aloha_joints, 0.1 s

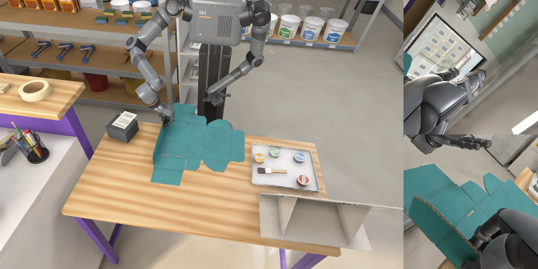R joints 23 48 -35 99 80 -78 -68, 490 -207 848, 2 -13 -99, -20 97 -14, 0, tips 17 40 122, 24 56 123, 6 53 123, -13 48 118. L joints -15 11 -68 70 22 98 125, 241 21 929, 4 -16 99, -100 7 5, 47, tips 71 -87 86, 34 -146 92, 6 -155 100, -22 -148 93. Torso joints 732. Base. Camera 1391 76 1752, -68 -6 -73, -13 99 3
[-0.261, 0.197, -1.178, 1.217, 0.377, 1.713, 2.176, 0.48, 0.071, -0.087, 0.086, 0.034, -0.146, 0.092, 0.006, -0.155, 0.100, -0.022, -0.148, 0.093, 0.406, 0.846, -0.614, 1.729, 1.393, -1.363, -1.189, 0.00, 0.017, 0.040, 0.122, 0.024, 0.056, 0.123, 0.006, 0.053, 0.123, -0.013, 0.048, 0.118, 0.732, 0.000, 0.000, 0.000]

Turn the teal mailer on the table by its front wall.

[-0.266, 0.198, -1.174, 1.222, 0.371, 1.709, 2.177, 0.49, 0.071, -0.087, 0.086, 0.034, -0.146, 0.092, 0.006, -0.157, 0.097, -0.022, -0.148, 0.093, 0.407, 0.852, -0.609, 1.742, 1.396, -1.370, -1.179, 0.00, 0.018, 0.062, 0.112, 0.023, 0.039, 0.116, 0.006, 0.048, 0.121, -0.013, 0.044, 0.116, 0.728, 0.000, 0.000, 0.000]
